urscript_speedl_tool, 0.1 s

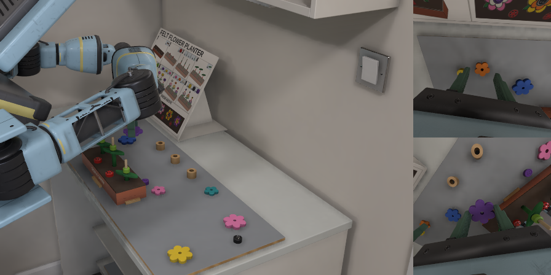R -208 673 1428, 0 100 1, 0 1 -100, 52. L -261 734 1676, 0 100 0, 34 0 -94, 54. Base. Camera 784, 1 44 90, 100 -1 0

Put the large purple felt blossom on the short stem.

speedl(in_tool([0.003, 0.091, -0.161, 0.00, 0.00, 0.00]), a=5) # right
rq_move(146) # right
speedl(in_tool([0.000, 0.000, 0.000, 0.00, 0.00, 0.00]), a=5) # left
rq_move(130) # left
set_base([0.000, 0.000, 0.00])
